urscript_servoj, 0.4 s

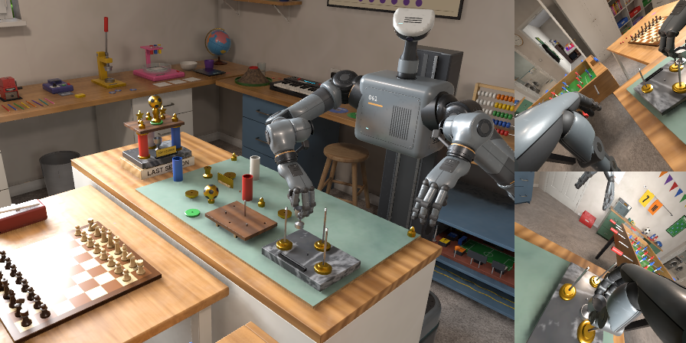R joints 58 29 -43 90 73 -73 -16, 605 45 153, 0 1 -100, 27 96 1, 25, tips 17 26 123, 25 68 124, 6 65 124, -14 43 56. L joints 4 57 18 134 56 -96 28, 482 368 244, 0 0 -100, -100 0 0, 96, tips 17 13 122, 29 -106 123, 6 -107 125, -18 -107 121. Torso joints 584. Base. Camera 1521 832 799, -63 -66 -40, -73 68 2
servoj([1.0192, 0.5021, -0.7587, 1.5636, 1.2809, -1.2672, -0.2860]) # right
rq_move(190) # right
set_thumb([0.017, 0.026, 0.123]) # right
set_index([0.025, 0.068, 0.124]) # right
set_middle([0.006, 0.065, 0.124]) # right
set_ring([-0.014, 0.043, 0.056]) # right
servoj([0.0721, 0.9898, 0.3091, 2.3305, 0.9812, -1.6724, 0.4903]) # left
rq_move(0) # left
set_thumb([0.017, 0.013, 0.122]) # left
set_index([0.029, -0.106, 0.123]) # left
set_middle([0.006, -0.107, 0.125]) # left
set_ring([-0.018, -0.107, 0.121]) # left
set_torso([0.584])
set_base([0.000, 0.000, 0.0000])

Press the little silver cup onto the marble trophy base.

servoj([1.0968, 0.3350, -0.8240, 1.3233, 1.2532, -1.1881, -0.3634]) # right
rq_move(229) # right
set_thumb([0.019, 0.054, 0.113]) # right
set_index([0.025, 0.057, 0.121]) # right
set_middle([0.006, 0.048, 0.117]) # right
set_ring([-0.013, 0.042, 0.057]) # right
set_base([0.000, 0.000, -0.0005])
